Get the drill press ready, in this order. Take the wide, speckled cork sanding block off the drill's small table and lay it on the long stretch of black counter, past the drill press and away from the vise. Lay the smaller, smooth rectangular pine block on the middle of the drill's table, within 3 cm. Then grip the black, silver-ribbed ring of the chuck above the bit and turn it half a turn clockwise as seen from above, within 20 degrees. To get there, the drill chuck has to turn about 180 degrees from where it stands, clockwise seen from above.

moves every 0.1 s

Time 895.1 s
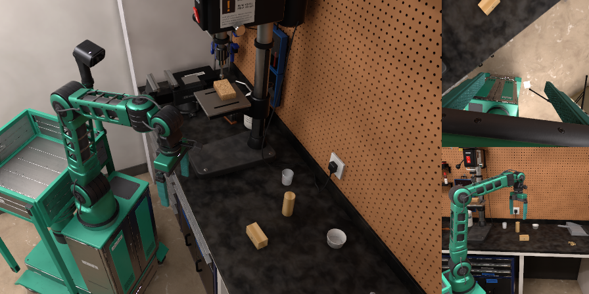C543 R459743465500600500461500408128e369690519

R499499501
R499496503500502499500
R500492508499505497500
R502486516497508493500
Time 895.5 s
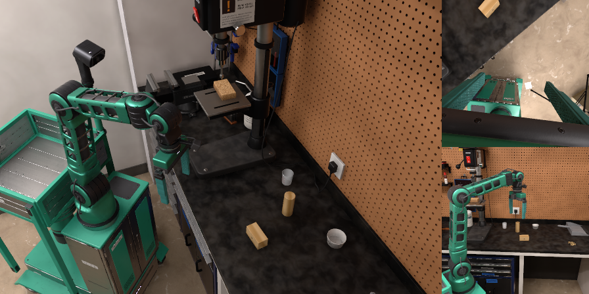C543 R459741467503600499456500410128e368689520

R504480524495511491500
R502478528494510490500
R502483529495506492500
R503489529495503493500
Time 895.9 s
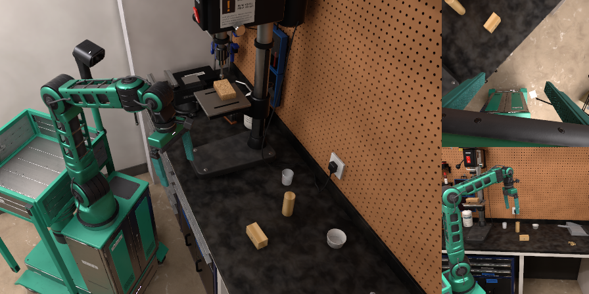C543 R462734478514599490446499416128e359689528

R505491527496502493500
R505490535496499491500
R508491545495495490500
R509493556494490489500e484503520
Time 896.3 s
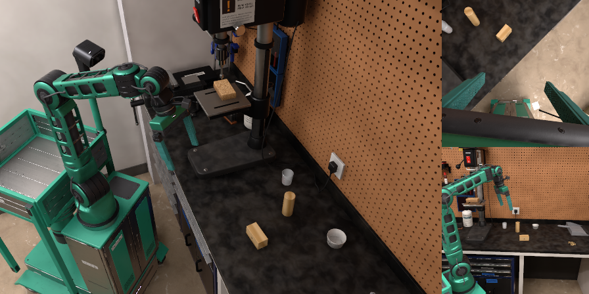C543 R465730494527595484449500414128e351690536

R509495557494488489500
R509497558495486489500
R510497558496485489500
R510498560497484488500
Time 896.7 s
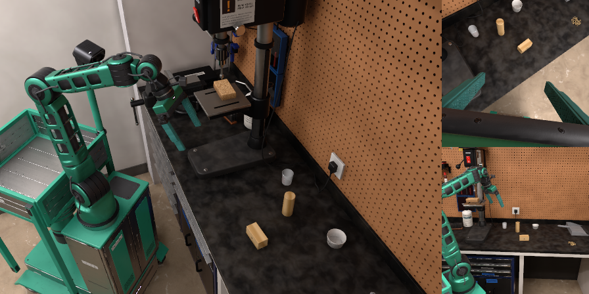C543 R470730518544588484467500406128e339692544

R509497561497484488500
R509497561498484488500
R510497561498484488500
R510497561499484488500
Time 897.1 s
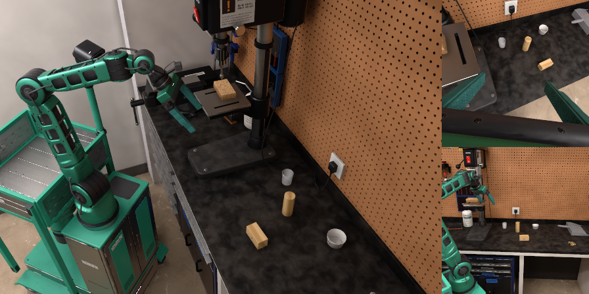C543 R474729542561579493489499401128e329695547

R509497562500485488500
R509497562501485488500
R509496562501485488500
R509497563501484488500
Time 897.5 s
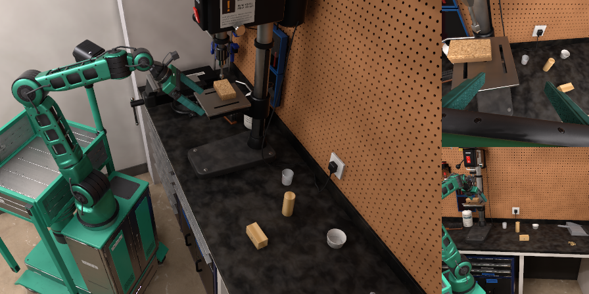C543 R479728568573568507510500400128e325696547

R508496563502484488500
R507496558503485489500e515495496
R506496551503487490500
R505497541503489492500
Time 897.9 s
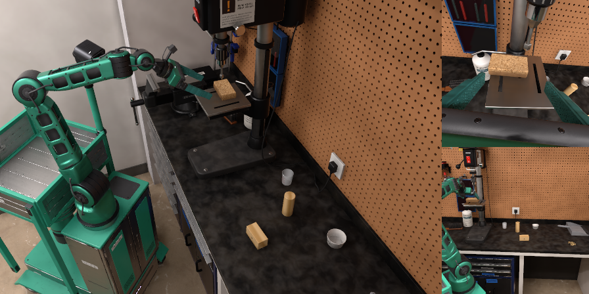C543 R482727591579557524529500404128e325696547

R504498529502492494500
R502499517
R499498508501498498500
R499498501
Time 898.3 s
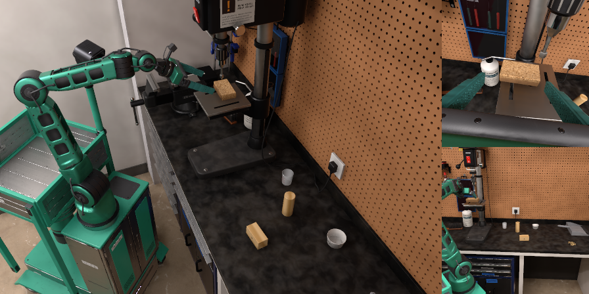C543 R483727597580553529534500406128e326696546

hold
hold
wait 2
R498498500
hold
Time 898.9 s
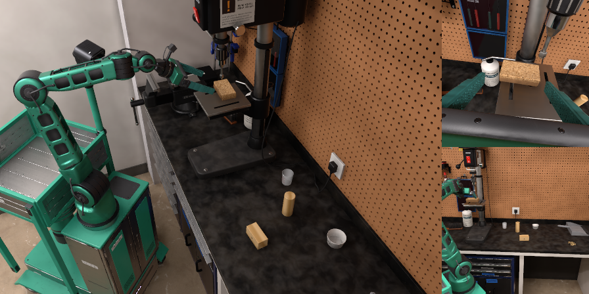C543 R483727597580553530535500406128e326696546

hold
hold
R508505501499501500500
R519511501
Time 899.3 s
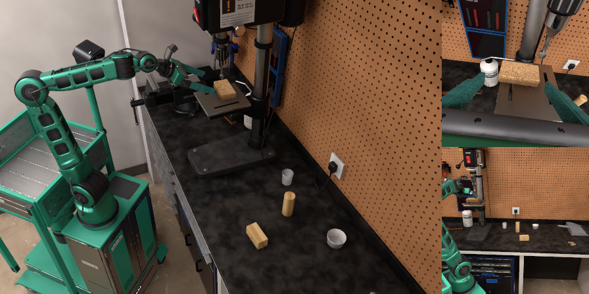C543 R485728597580553528534500406128e327695546

R530517503500501500500
R534518506500501500500
R531517508
R523512508
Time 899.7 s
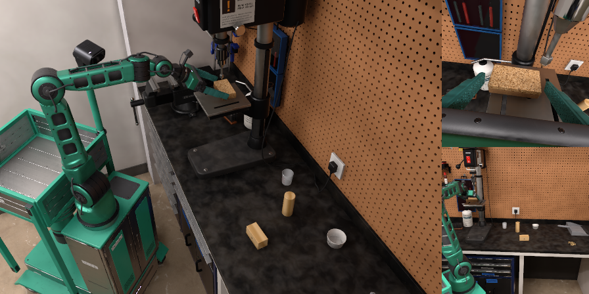C543 R498735599580554528533500406128e342692543

R516507507
R512506506
R507504503
hold
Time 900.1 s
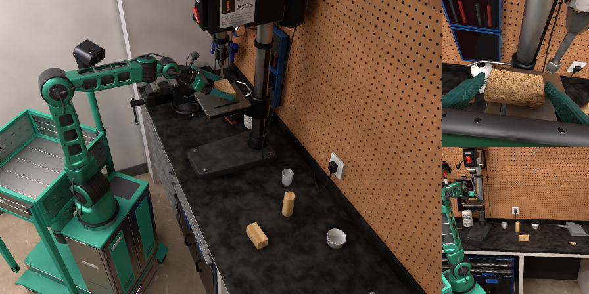C543 R503738601580553528533500406128e350690540

hold
R498499500500500500468
hold
hold
hold
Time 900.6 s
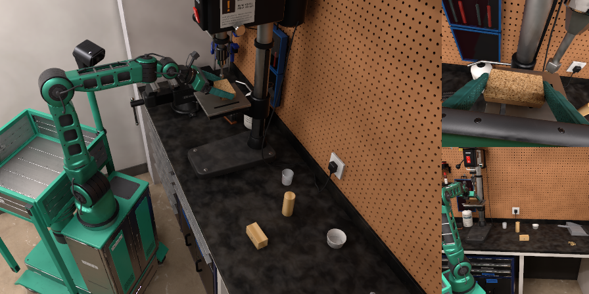C543 R503738601580553528533500406109e350690540

hold
hold
R498497500
R497491500
R494485499
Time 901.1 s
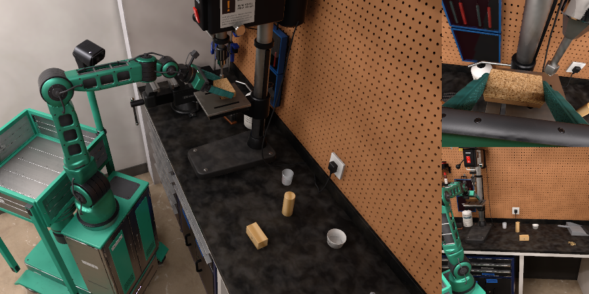C543 R503736601580553528533500406109e350690540

R485483496
R477486493
R476490493
R482495494
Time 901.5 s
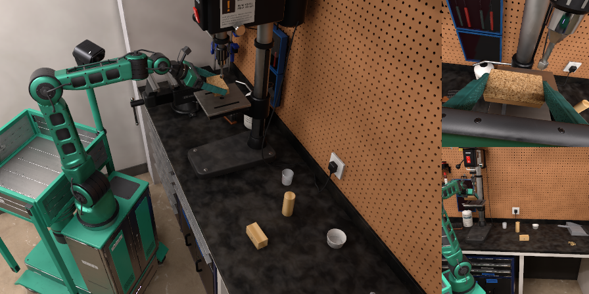C543 R496731598580553528533500406109e340692544

R490497497
R495498500
hold
hold
R501500490500502500500
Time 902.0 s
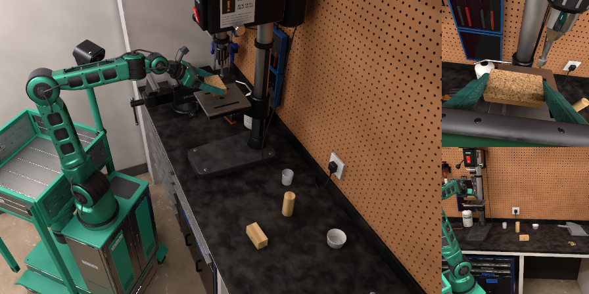C543 R494730598580553528533500406109e337692544

R504500478500503500500
R508499463500505500500
R511498454500506500500
R513499447500507500500
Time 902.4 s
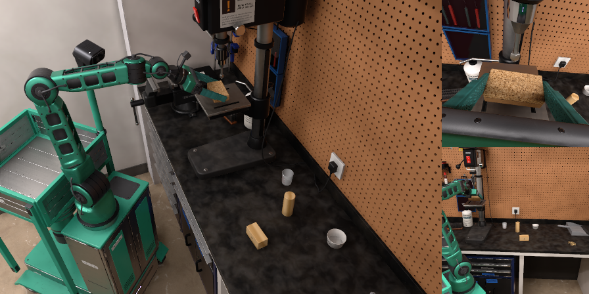C543 R497730584581553523527500404109e337693544

R514500444500508500500
R514499442500509499500e520496496
R513500444500508499500
R515504444500508500500
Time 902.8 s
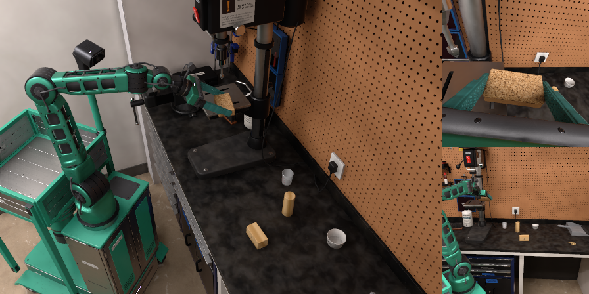C543 R503731561584553514516500401109e338692545

R518511445500508500500
R520519452499508500500
R521528455500508500500
R522535465500507499500
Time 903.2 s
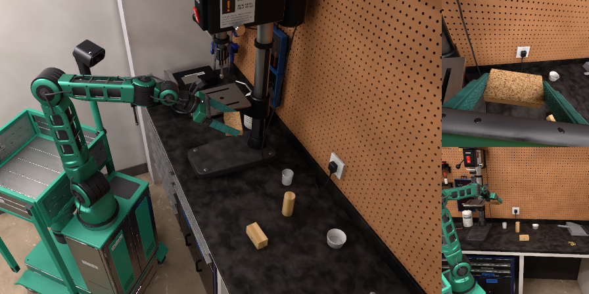C543 R512739540584553505505500400109e346691541

R523540471500505499500
R524546478499504500500
R523548482500504500500
R522547486500504499500
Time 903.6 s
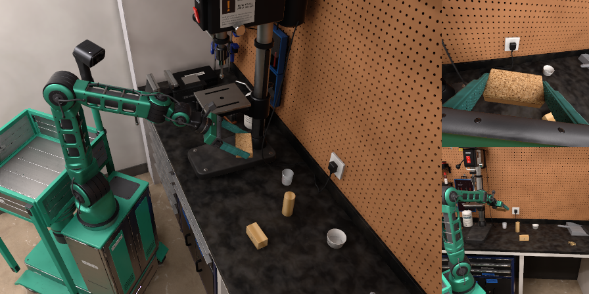C543 R522757530585553499499500400109e360689532

R522549486500504500500
R522548486499504500500
R523549486500503500500
R523548486500503500500
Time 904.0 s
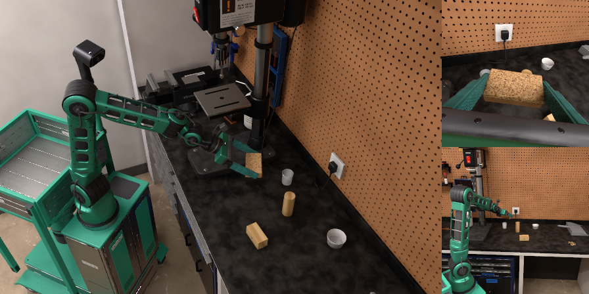C543 R532778523585553495494500400109e379691520

R523548486500504500500
R523550486500504500500e567525464
R522548486500503499500
R521549485500503499500
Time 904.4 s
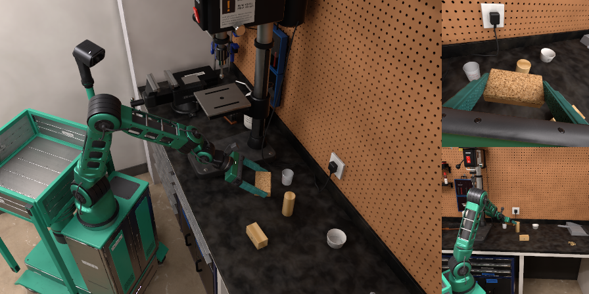C543 R542798517584553491489500401109e400698509

R519548489500503499500
R512547492
R505543497
R500534499
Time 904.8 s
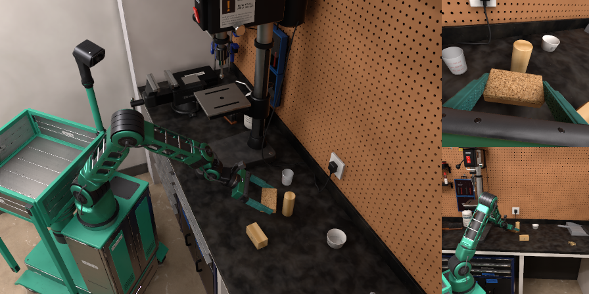C543 R548818513584553488486500401109e417707503

R499524501
R499517501
R499514500500500500519
R499507500
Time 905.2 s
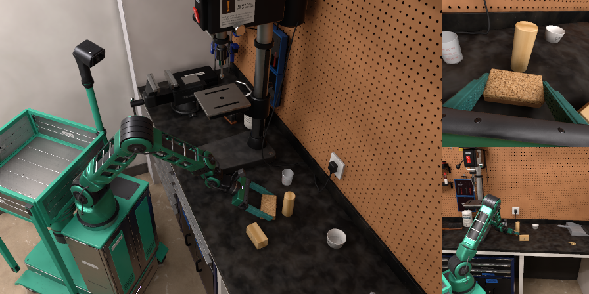C543 R548827514584553489486500401109e423712501

hold
hold
hold
hold
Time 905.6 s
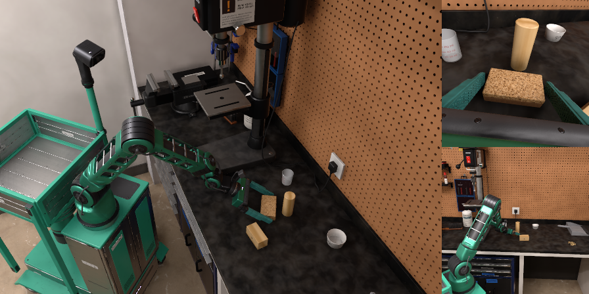C543 R548828513584553488486500401128e423712501

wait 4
R499498501
hold
hold
hold
R496490502
R492479502
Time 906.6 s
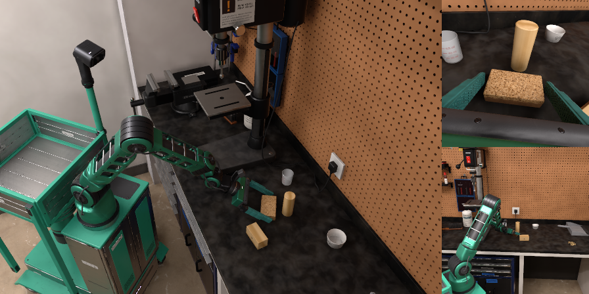C543 R548827514584553489486500401128e422711501

R486466500
R483462496500498501500
R479464485500493502500
R477476473500487503500e469491474
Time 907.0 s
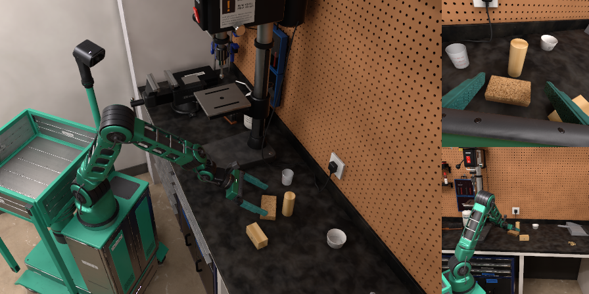C543 R540812510584554493492500400128e408702504

R477488462500484504500e477499463
R477494459500482504500
R478498459500482504500
R478499458500482504500
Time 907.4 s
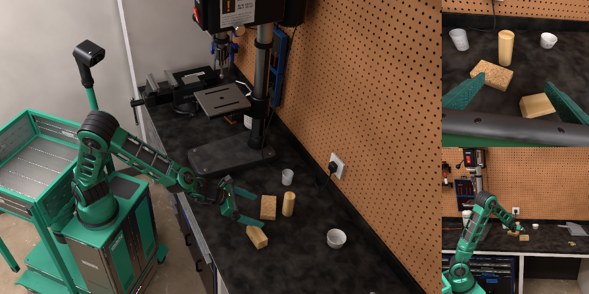C543 R532810496580559510513499401128e395700493

R478499457500481504500
R478499458500482503500
R479500462500484503500
R482500469499486503500
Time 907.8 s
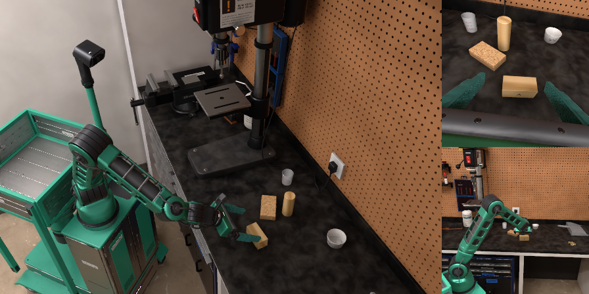C543 R523810478571563530539500408128e391703480

R487500477499490502500
R491499483500494501500
R496499493500497501500
hold
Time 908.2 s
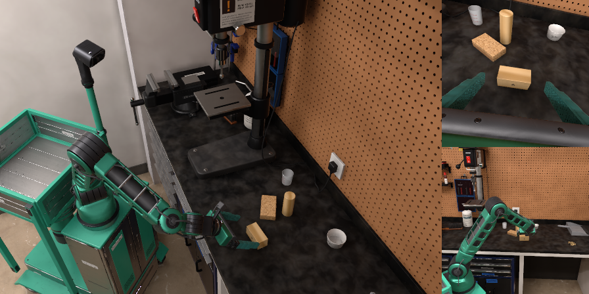C543 R520810472567565535546500411128e391706474

R499499500
hold
hold
hold
R505506504
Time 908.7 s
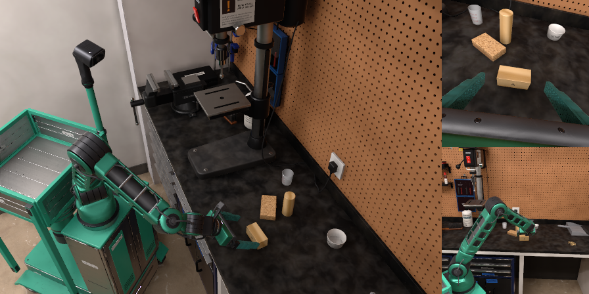C543 R520811472567565535546500411128e391706474

R511515508500500499500
R517523512
R519526512
R518523511
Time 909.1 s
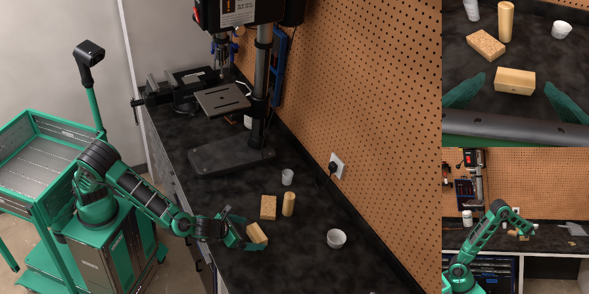C543 R528821476568564535546500411128e398711471

R514518509501501499500
R510512507
R507510505e518519486
R504505504499500500500
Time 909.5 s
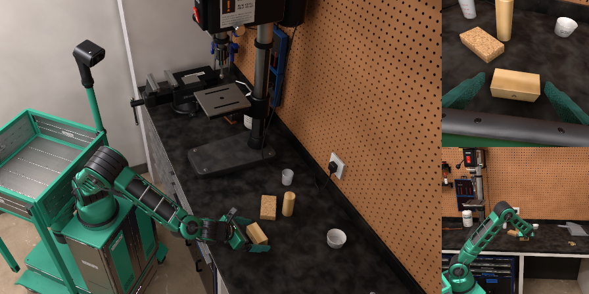C543 R532827479568564536546500411128e404715468

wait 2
R499499500500500500460
R499499500500500500460
R499499500500500500460
hold
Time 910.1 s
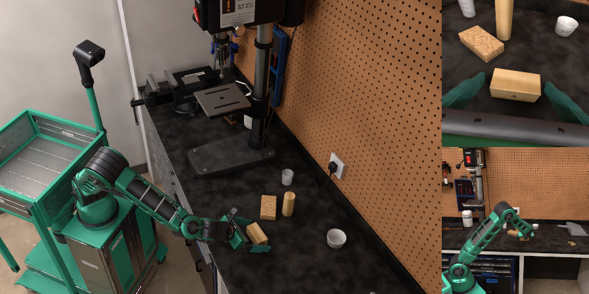C543 R533827479568564535546500411128e404716468

hold
R499498501500500500469
hold
hold
